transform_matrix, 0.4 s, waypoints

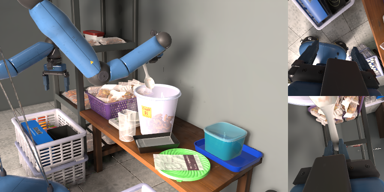R 568 -503 777, 69 46 -56, -56 83 1, 18. L 453 -85 642, 0 0 -100, 0 -100 0, 94. Camera -823 -708 1082, 93 14 -33, 15 -99 2
right matrix: -0.467 -0.556 0.688 0.568 -0.307 0.831 0.464 -0.503 -0.830 0.005 -0.558 0.777; gripper: 0.018
left matrix: 1.000 0.000 0.000 0.453 0.000 -1.000 0.000 -0.085 0.000 0.000 -1.000 0.642; gripper: 0.094

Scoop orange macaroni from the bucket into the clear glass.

right matrix: -0.355 -0.572 0.739 0.563 -0.246 0.820 0.517 -0.534 -0.902 0.002 -0.432 0.737; gripper: 0.000
left matrix: 1.000 0.000 0.000 0.453 0.000 -1.000 0.000 -0.085 0.000 0.000 -1.000 0.641
